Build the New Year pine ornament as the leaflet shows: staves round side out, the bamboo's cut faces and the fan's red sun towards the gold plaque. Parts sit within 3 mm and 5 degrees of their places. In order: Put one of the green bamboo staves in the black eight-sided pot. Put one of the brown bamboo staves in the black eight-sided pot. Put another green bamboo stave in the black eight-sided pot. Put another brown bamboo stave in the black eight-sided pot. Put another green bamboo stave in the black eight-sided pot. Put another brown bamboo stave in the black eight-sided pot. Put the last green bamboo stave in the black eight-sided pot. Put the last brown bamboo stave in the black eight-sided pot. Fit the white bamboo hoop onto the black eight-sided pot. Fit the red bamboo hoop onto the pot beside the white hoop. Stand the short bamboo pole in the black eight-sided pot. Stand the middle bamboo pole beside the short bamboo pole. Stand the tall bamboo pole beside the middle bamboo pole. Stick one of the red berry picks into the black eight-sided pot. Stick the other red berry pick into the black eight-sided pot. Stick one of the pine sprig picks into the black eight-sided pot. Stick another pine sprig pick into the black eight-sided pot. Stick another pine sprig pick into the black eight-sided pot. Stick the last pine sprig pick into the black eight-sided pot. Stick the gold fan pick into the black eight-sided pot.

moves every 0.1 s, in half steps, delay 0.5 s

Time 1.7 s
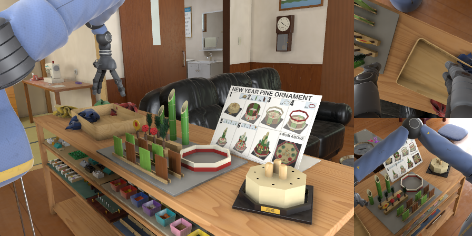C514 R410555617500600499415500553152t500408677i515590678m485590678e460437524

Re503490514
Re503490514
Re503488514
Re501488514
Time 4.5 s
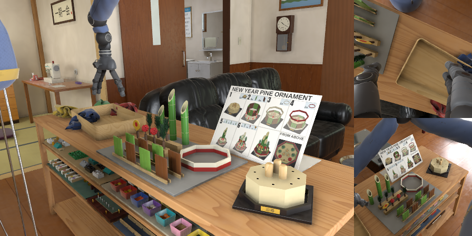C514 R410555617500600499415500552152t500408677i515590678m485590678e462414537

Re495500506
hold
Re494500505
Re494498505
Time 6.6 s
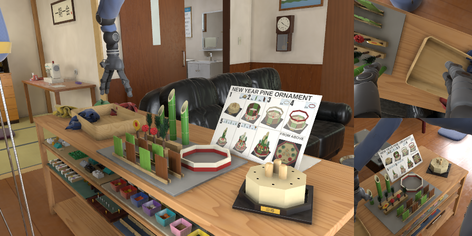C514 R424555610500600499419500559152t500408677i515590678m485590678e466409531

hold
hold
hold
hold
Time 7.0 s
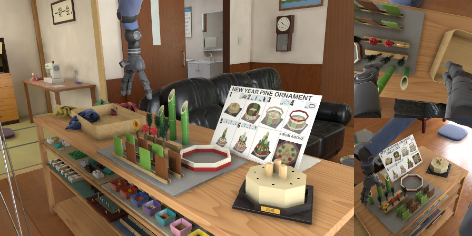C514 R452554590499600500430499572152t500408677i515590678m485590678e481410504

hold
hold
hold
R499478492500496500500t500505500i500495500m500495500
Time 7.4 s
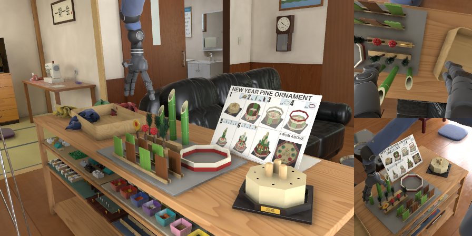C514 R452555591499600500431500572152t500408677i515590678m485590678e481410504

R502462480500488500500t500512500i500488500m500488500
R514470449500472500500
R523496416500454500500t500510499i500489499m500489499e544458450
R531518391500442500500t500508500i500489500m500489500e559474435
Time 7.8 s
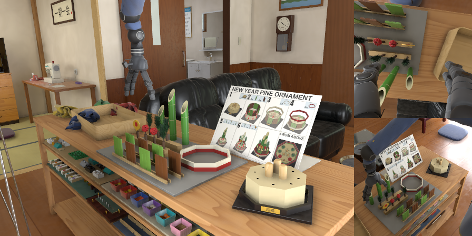C514 R452555590499600500431500572152t500408677i515590678m485590678e481410504

R532526385500436500500t500507500i500489500m500489500e570500424
R532532381498434500500t500506500i500488500m500488500e581528411
R532530381498436500500t500506500i500489500m500489500e578534407
R532532379498436500500t500507500i500489500m500489500e574536403
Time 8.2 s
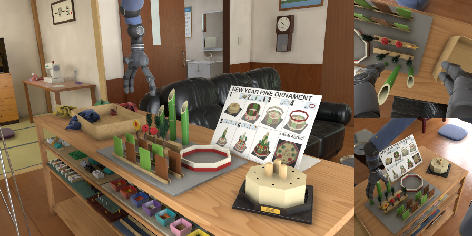C514 R456550580500600500418500557134t500420677i515578678m485578678e487402497

R534530381500434498500t500508500i500488500m500488500e560518410
R532532381498434498500t500508500i500488500m500488500
R532530383498436500500t500509500i500488500m500488500
R530536385498438500500t500509500i500488500m500488500e557538393
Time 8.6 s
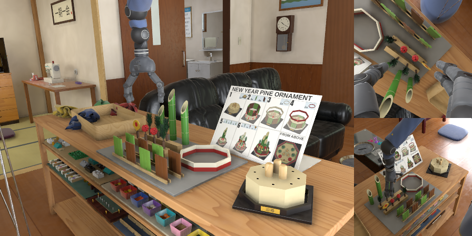C514 R463557556500600500401500513112t500429677i515564678m485564678e503405480

R529544393500442500500t500509500i500488500m500488500e561574376
R521560418500456500500t500509500i500488500m500488500
R514566451500472500500t500509500i500488500m500488500
R502556480498486500500t500511500i500488500m500488500
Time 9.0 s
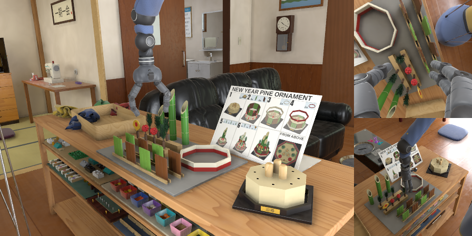C514 R470563534500600500404500471092t500437677i515552678m485552678e511406467

R499536494t500512500i500488500m500488500
R496518498t500512500i500488500m500488500e517588440
Rt500512500i500494500m500494500e519576436
Rt500513500i500494500m500494500
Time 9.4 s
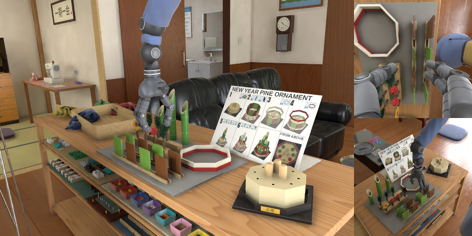C514 R476574514500600501422500438068t500447677i515538678m485538678e521416447

R498496504502500498500t500513500i500497500m500497500
Rt500502500i500498500m500498500
Rt500505498i500494498m500494498
Rt500504500i500499500m500499500
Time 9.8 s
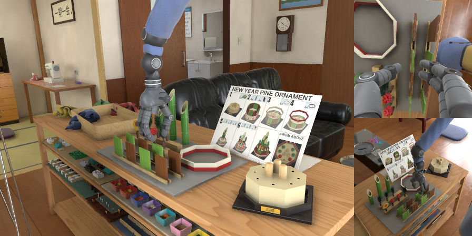C514 R476581512499600499424499435041t500461677i515524678m485524678e523427443

Rt500507498i500496499m500496499
R498496500t500511497i500494498m500494498
Rt500502500i500502500m500502500
R496496500
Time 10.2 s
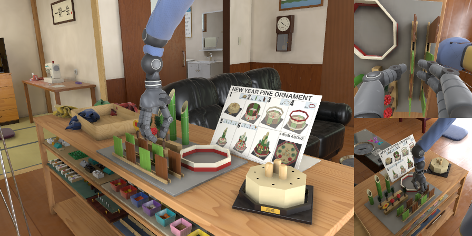C514 R476581512500600500424500435026t500472677i515520678m485520678e524431440

hold
hold
hold
hold
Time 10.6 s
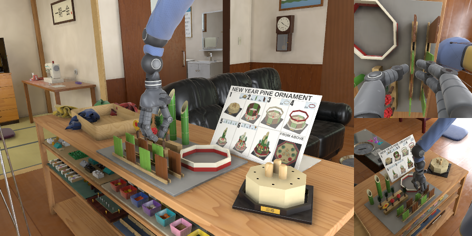C514 R476581512500600500424500435012t500481675i515516677m485516677e524431440

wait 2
R498514502
R498528502
R496540502
R496538504
R496532500
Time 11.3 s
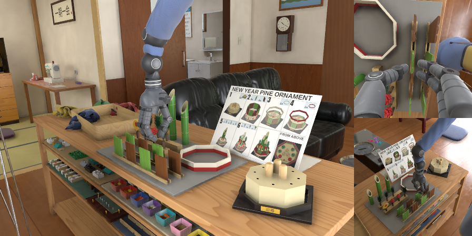C514 R476581512500600500424500435019t500478676i515520678m485520678e524431440

R498522500
R498510500
hold
hold
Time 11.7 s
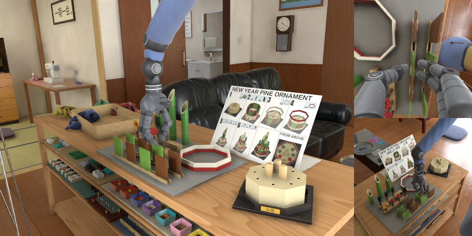C514 R476587513500600500424500435019t500478676i515520678m485520678e523437441

Rt500504500i500496500m500496500
hold
hold
Rt500504500i500496500m500496500
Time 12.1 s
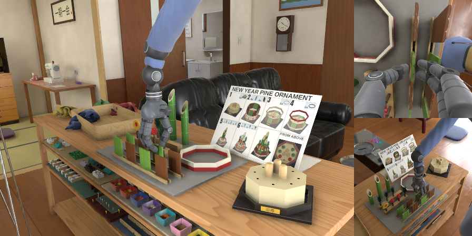C514 R476592513500600500424500435019t500478676i515520678m485520678e522439442

Rt500504500i500496500m500496500
hold
Rt500504500i500496500m500496500
Rt500504500i500496500m500496500
Rt500499500i500499500m500501500
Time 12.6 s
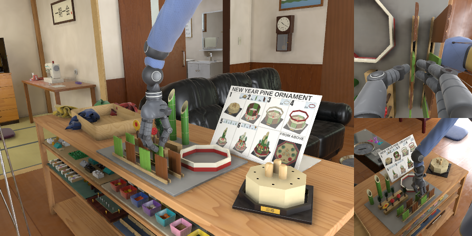C514 R476591513500600500424500435012t500482676i515517678m485517678e522439442

Rt500504498i500497499m500497499
Rt500510495i500493497m500493497
Rt500515493i500490495m500489495
Ri500490495
Rt500514494i500489496m500489496
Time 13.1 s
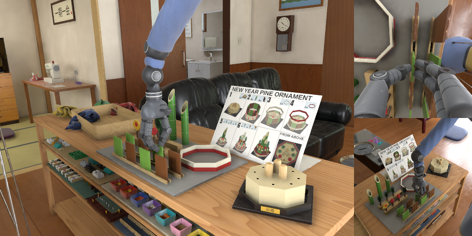C514 R476591513500600500424500435004t500486677i515513678m485513678e522439442

hold
hold
R498474500e505480492
R498446500e509458487
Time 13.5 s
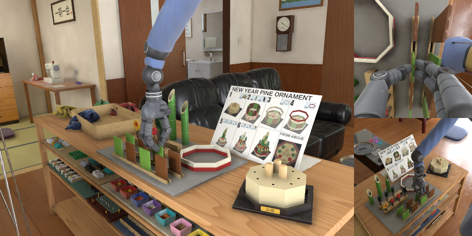C514 R476591513500600500424500435002t500487676i515512677m485512677e522439442

R496416500
R500398498
R517392482498496500500
R539404460498492500500
R563440434498490502500e523444398
R581476415498488500500e522468382
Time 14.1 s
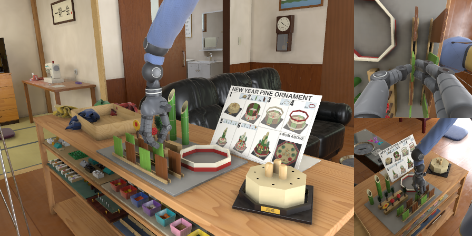C514 R476584513500600500424501435001t500488676i515512678m485512678e523432440

R590498406498486500500e517480378
R590500406500486500500e511490377
R590498408500488500500e507486375
R588500404498488498500
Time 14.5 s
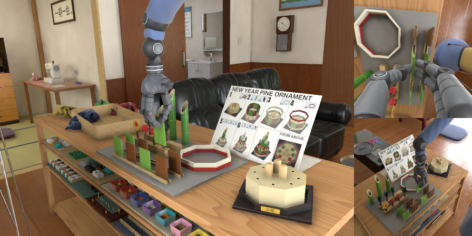C514 R482564507500600501426501432001t500488676i515512678m485512678e527418426

R590498406498486498500
R588502406498486500500e492498390
R587498410500486500500e487514379
R587500412500488498500
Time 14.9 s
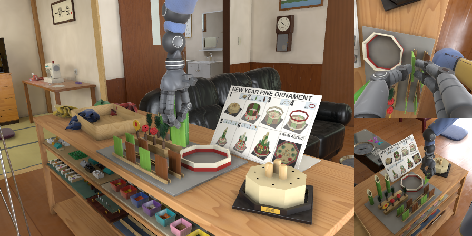C514 R501563488500600501433500425001t500488676i515512678m485512678e530414402

R586500408498488498500
R588498408498486498500
R588498406500486498500e472556386
R586498408500488498500e471554396
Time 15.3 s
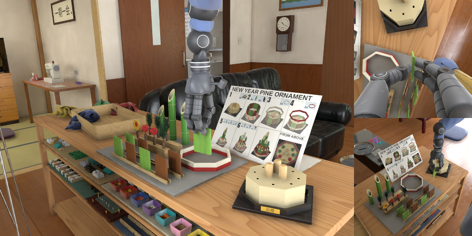C514 R521564468499600500441500419001t500488676i515512678m485512678e529414379

R581500411498488498500
R570498430500490498500
R546498454500492498500
R529496467e488520473
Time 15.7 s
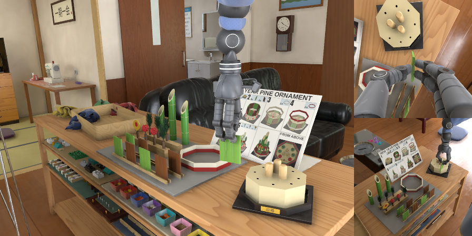C514 R540564449500600500450500414001t500488676i515512678m485512678e525419358

R513496487
R501498494
hold
hold
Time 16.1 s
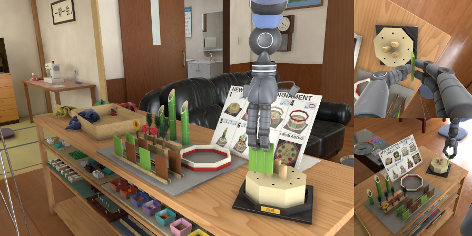C514 R556565433500600500456500410001t500488676i515512678m485512678e521422346

R496496500500498500500
hold
R496498500500500500500t500512495i500489495m500489495
hold
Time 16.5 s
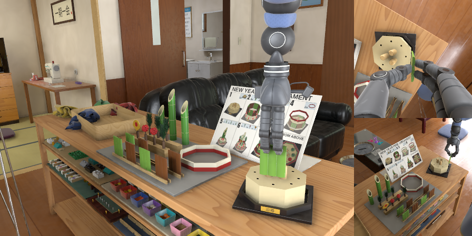C514 R559564430500600500457500409001t500488676i515512678m485512678e520424344

hold
R498496500
hold
hold
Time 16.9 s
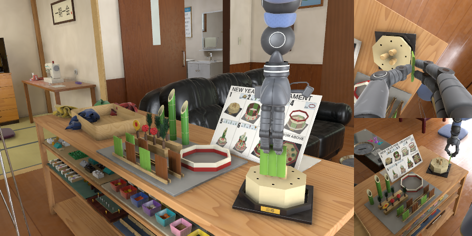C514 R559564430500600500458500409001t500488676i515512678m485512678e520424344

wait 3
R496496500
hold
R496496500
R496496500
hold
hold
R498506504494500503500
R501518508488500505500
